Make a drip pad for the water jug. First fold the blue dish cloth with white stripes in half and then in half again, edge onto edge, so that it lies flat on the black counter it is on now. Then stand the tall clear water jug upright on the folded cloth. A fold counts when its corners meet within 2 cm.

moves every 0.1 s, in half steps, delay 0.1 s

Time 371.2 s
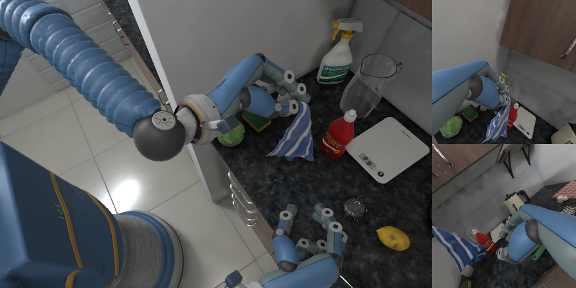C561 R538665290516540590599498484038t527543698i542606700m511607699r482564607e447637136 L531617339579562501489516402000t529432698i543413701m510420699r481431590e388568370

R490516500493498504500
R492508500
hold
hold
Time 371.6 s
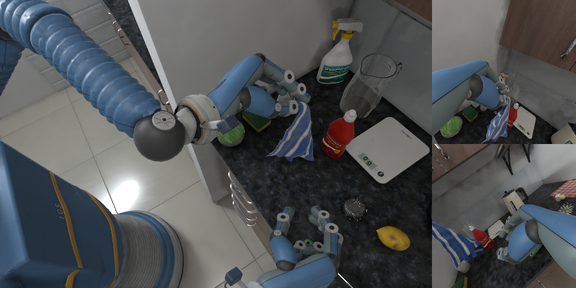C561 R537668290514544589599500484038t527543698i542606700m511607699r482564607e448636136 L531617339579562501489516402000t529432698i543413701m510420699r481431590e388568370

hold
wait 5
R475490518502516500500t500499500i500501500
R452480535504530499500t500506499i500497499m500497499r500501498
R431468553505542495500t500502500i500497500m500497500r500501500e572462566
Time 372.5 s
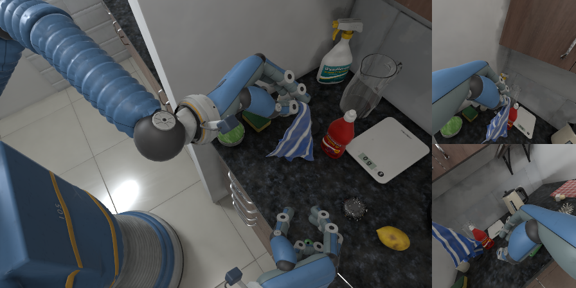C561 R537668290515544589599500483038t527543698i542607700m511607699r482564607e448636136 L531617339579562501489516402000t529432698i543413701m510420699r481431590e388568370

R423460561508546494500t501507499i500497500m500497499r500500499
R422458563508546494500t501516496i499492498m500492497r500500496
R424460563509544496500t500502500i500499500m500499500r500499500e619438652
R429462561507542496500t500507498i499496499m500496499r500500497e617444668
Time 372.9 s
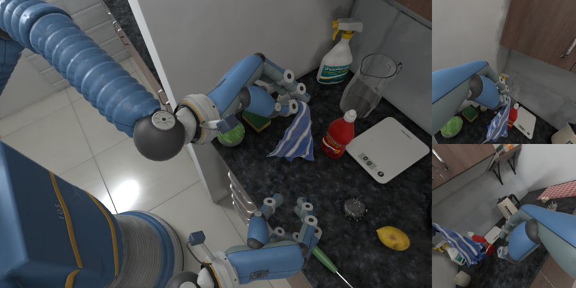C561 R527663297538540584591499459025t527551696i542602699m511602698r482565605e460629148 L531617339579562501489516402000t529432698i543413701m510420699r481431590e388568370

R433466560507540496500t499489503i501505502m500504503r500500503
R437468561507538496500m500503501
R443470562507536496500
R448472565505534495500i500501500
